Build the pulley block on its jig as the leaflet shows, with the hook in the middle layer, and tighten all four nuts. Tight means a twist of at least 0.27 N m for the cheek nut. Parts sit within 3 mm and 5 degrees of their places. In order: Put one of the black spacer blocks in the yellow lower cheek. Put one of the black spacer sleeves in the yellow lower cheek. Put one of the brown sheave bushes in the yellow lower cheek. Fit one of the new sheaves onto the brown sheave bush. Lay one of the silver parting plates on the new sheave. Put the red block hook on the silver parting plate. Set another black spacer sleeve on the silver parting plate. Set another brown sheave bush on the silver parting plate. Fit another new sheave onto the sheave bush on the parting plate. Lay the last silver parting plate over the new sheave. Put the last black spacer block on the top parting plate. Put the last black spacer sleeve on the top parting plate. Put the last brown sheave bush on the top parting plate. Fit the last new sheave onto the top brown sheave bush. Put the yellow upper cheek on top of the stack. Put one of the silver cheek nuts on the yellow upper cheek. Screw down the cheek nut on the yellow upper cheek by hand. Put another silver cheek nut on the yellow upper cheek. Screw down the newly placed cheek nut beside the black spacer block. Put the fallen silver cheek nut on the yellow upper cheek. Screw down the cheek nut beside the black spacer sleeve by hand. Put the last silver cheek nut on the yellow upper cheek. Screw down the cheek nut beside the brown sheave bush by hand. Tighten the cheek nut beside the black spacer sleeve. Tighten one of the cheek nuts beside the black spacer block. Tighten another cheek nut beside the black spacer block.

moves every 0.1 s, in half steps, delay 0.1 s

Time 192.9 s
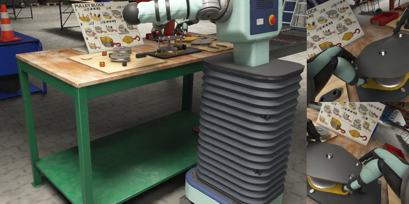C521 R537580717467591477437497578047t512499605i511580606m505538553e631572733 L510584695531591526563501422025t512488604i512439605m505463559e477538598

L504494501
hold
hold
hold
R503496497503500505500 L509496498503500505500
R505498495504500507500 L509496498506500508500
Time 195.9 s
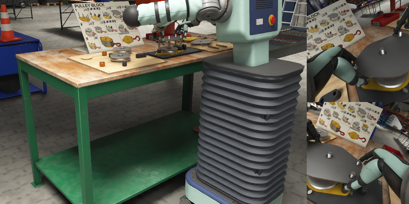C521 R537582717462590480438491578047t511499605i511580606m505538553e634575731 L510585695526592529563507423025t512488604i512439605m505463560e477541598

R502506499 L508508500
R502506499 L508512500
R502508499 L510512500
R502508499 L510508500
R504506499 L508508500
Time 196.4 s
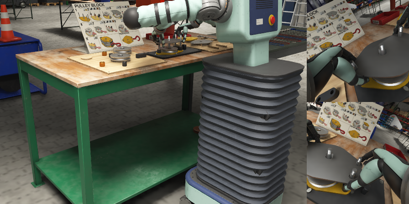C521 R537586717462590480438491578047t511499605i511580606m505538553e635577730 L510589695526592529563507423025t512488604i512439605m505463560e478543598

R504506499 L508508500
R504508499 L508508500
R503508497 L508508500
R502508499 L508508500
R502508499 L508510500
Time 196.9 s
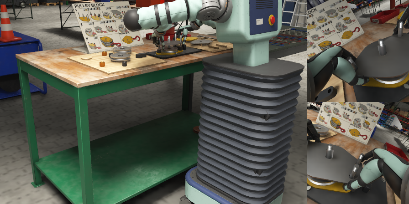C521 R537588717462590480438491578047t511499605i511580606m505538553e636578729 L510591695526592529563507423025t512488604i512439605m505463560e478544598

R502508499 L508510502
R502508499 L508508502
R502508499 L508508500
R502508499 L508510500
R504506499 L508510502
